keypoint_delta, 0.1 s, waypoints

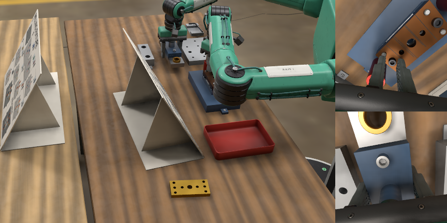R 62 930 1614, 0 100 0, -97 -1 -24, 56. L 212 870 1428, 0 100 0, -67 0 -74, 19. Camera 958, 3 61 79, 100 -5 0

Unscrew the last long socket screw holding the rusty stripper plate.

R500492500491500497511500501 L501499499493501508506501493
